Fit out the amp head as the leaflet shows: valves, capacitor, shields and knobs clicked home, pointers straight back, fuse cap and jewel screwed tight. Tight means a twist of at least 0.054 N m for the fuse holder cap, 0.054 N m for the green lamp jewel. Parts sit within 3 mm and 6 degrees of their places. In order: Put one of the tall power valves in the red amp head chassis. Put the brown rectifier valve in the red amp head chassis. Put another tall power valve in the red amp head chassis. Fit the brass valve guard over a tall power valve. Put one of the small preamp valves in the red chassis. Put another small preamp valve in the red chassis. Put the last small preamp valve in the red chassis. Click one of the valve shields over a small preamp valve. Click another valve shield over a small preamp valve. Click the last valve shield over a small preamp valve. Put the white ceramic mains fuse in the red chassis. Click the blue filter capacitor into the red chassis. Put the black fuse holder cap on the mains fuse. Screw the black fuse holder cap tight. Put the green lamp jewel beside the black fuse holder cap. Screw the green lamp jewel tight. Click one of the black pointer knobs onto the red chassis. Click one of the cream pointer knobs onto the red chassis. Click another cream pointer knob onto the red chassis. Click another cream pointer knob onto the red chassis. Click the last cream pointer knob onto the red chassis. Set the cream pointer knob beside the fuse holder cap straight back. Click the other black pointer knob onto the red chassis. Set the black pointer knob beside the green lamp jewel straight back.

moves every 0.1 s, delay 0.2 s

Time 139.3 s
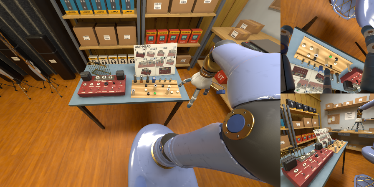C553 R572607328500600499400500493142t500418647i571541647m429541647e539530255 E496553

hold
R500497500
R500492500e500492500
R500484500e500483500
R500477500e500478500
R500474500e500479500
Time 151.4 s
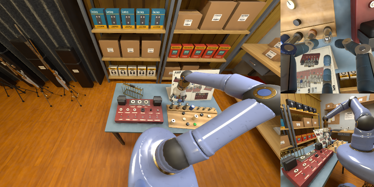C552 R571660357501600499429501571041t500470646i524514646m476514646e595560290 E500552

R500522500
R500529500e508515510
R500532500501499500500
R500532500
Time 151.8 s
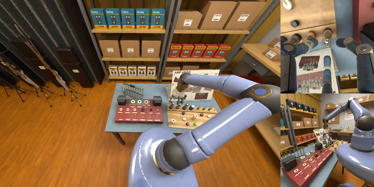C552 R571666357501600499429501571044t500470647i526515647m474515647e596562292 E500552

R500529500
R500522500
R500515500
R500508500
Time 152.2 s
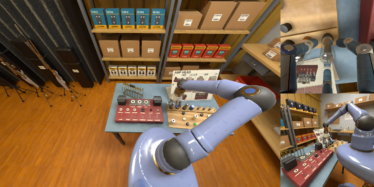C552 R571679357500600500429500570044t500470647i526515647m474515647e598569297 E500552

hold
hold
hold
Rt500505500i495497500m505497500
hold
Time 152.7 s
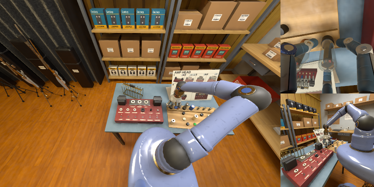C552 R571682357501600500429500570044t500470647i526515647m474515647e599570299 E500552

Rt500505500i495497500m505497500
Rt500505500i495497500m505497500
Rt500505500i495497500m505497500
Rt500505500i495497500m505497500
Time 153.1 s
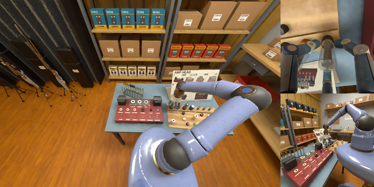C552 R571682357501600500429500570032t500475647i521512647m479512647e599570299 E500552

Rt500503500i500500499m501500499
Rt500506497i491495495m509495495
Rt500512494i482490490m517490490
Rt500517491i477487486m523487486
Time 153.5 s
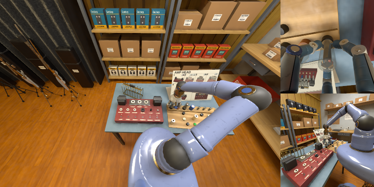C552 R571682357501600500429500570027t500479647i519511647m481511647e599570299 E500552

Rt500516492i478487487m522487487
Ri478488488
hold
hold
R500489500
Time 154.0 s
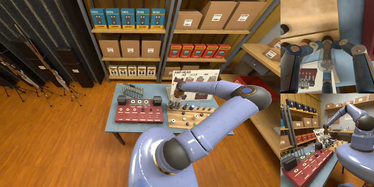C552 R571682357501600500429500570024t500480646i517510646m482510646e599570299 E500552

R499478500e499490490
R497467499500501500500e496485486
R495459500500502500500e492480485
R488453501499502500500e488477487
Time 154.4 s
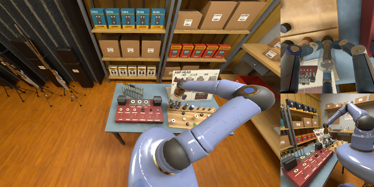C552 R571678357501600500429500570024t500480646i517510646m482510646e598568297 E500552

R481452502499502501500e485478490
R473457503500503501500e482480495
R465463504500503500500i478491488e481483501
R458470505500503500500
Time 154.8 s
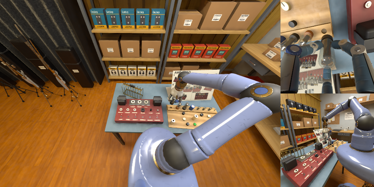C552 R566659358501600500431500572024t500480646i517508646m482510646e593559291 E500552

R453478505499503501500
R449486505499503501500
R448492506500503501500
R448497506500503501500e478499523
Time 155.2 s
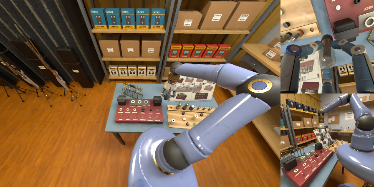C552 R549646360501600500434500575024t500480646i517509646m482510646e584552293 E500552

R448500505500503501500e478503525
R448504506500503500500e476505527
R449508506500503500500i478492488e474506527
R450514505501503501500e474509528
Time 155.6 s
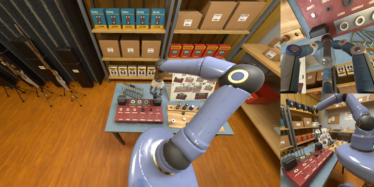C552 R527644362500600500438501578024t500480646i517509646m482510646e574551303 E500552

R455520504501502501500
R463527504501502501500
R474531503
R486529502501501501500
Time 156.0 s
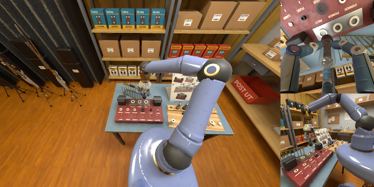C552 R506650364501600500441501581024t500480646i517509646m482510646e562555316 E500552

R494523501
R499513500
R500503500500500500500i478493488
hold
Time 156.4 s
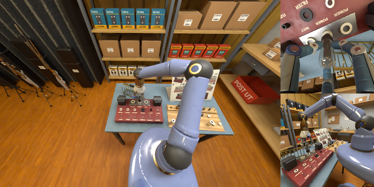C552 R498662365500600500443500582024t500480646i517509646m482510646e556561323 E500552

hold
R501500500t500510496i484496493m517491492
hold
Rm518490491
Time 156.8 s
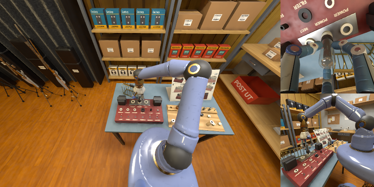C552 R498663365500600500443500582024t500481646i516510646m481510646e556561324 E500552

hold
hold
R500501499
R500503499
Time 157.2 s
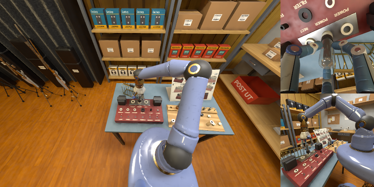C552 R498663365500600500443500582024t500480646i516510646m481510647e556561324 E500552

R500504499500500501500
R500505499i485495493m520491490
R500505499
R500504500t499511495i484495493m521490489e503504503
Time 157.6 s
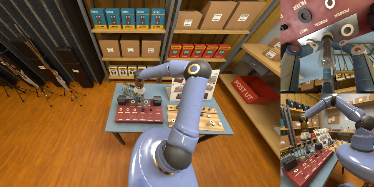C552 R498665365499600500443500582024t500480646i516510646m481510647e556561324 E500552

R500504501t499513494i482493491m522489488
R500504502t499514493i480492490m524488486
R500505501t499515493i479492489
R500506500t499514493
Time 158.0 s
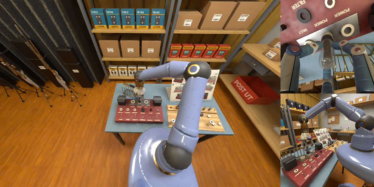C552 R498666365499600500443500582024t500481646i516510646m481510647e556563325 E500552

R500508499t499514493
R500509500
R500510500
R501511500
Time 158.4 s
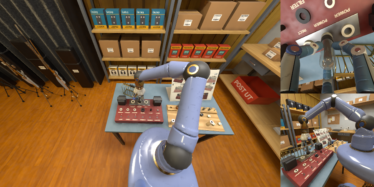C552 R498667365499600500443500582024t500482645i516511646m481511646e556563326 E500552

R500500501i480487488m523487487
hold
hold
hold
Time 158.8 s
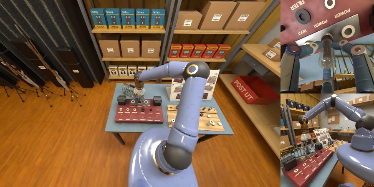C552 R498667365499600500443500582024t500480645i516509646m481510646e556563325 E500552

hold
hold
R501499500
R501498500
hold
R500498500t500516493i479490489m523488488
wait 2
Rt500512494i484492491m518491491
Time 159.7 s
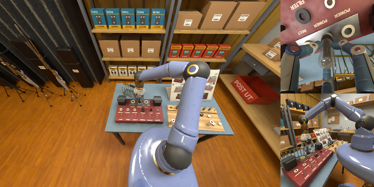C552 R498667365499600500443500582024t500480646i516509646m481510646e556563325 E500552

R500499501t500504498i494497497m506497497
Rt500499500i501500500m499500500
R500498500t500499500i501501500m499501500
R501496500t500499500i501501500m499501500
R501491500t500498500i501501500m499501500
R500483500t500495500i506504500m496503500
R500474500t500490500i511506500m492505500
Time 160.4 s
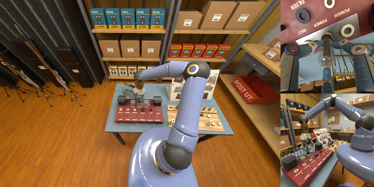C552 R498666365499600500443500582029t500478646i519510647m479511647e556563325 E500552

R501463499i509505500m493505500e505486485
R506456499e508484481
R523463497t500498500e517483477
R541476496500499500500e525485473
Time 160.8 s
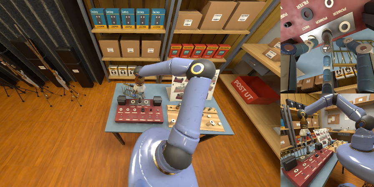C552 R498655365499600500443499582046t500469646i527515647m473515647e557558320 E500552

R552487495e529489472
R554492495499499500500e529493472
R554496495499498499500e527496474
R554498494e525498475
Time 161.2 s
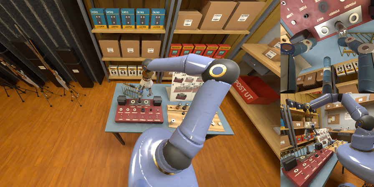C552 R513644364499600501442499582050t500467646i529516647m471517647e567552309 E500552

R555499494499498499500e524499475
R554500495e523501476
R555501495500499499500e522503477
R555502495500498499500e521504478
